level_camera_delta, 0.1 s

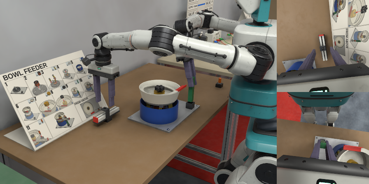R 247 508 1295, 21 97 -15, -57 0 -82, 19. L -140 543 1177, 0 100 0, -82 0 57, 62. Base. Camera 640, 0 39 92, 100 0 0

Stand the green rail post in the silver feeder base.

R500510500500500500481 L500500500 B500500500
